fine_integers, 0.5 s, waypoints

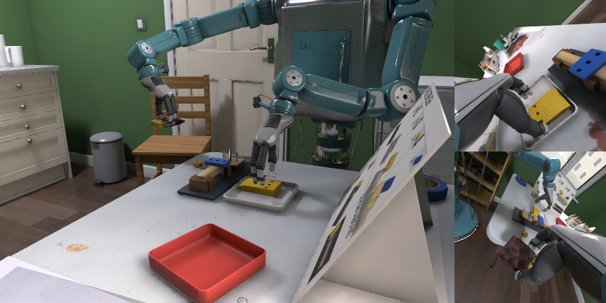R 504 -313 852, 0 0 -100, 17 98 -1, 51, tips 15 13 125, 21 78 125, 5 78 125. L 538 102 791, 0 0 -100, -97 -26 0, 71, tips 16 -4 125, 21 -89 125, 4 -90 125. Base. Camera 1188 586 1098, -70 -65 -30, -68 73 -2
50394,-31263,85203,-2754,-31276,80,5067,1527,1252,12456,2107,7807,12507,476,7831,12504,53832,10182,79067,-24945,19093,-27,7071,1553,-379,12479,2126,-8888,12544,418,-9012,12526,0,0,0

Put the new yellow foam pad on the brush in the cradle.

50387,-31271,85173,-2754,-31275,81,3625,1594,3201,12161,2116,6724,12394,504,7053,12323,54167,10106,77511,-24947,19093,-23,6277,1522,-705,12480,2118,-8620,12544,420,-8682,12528,0,0,0
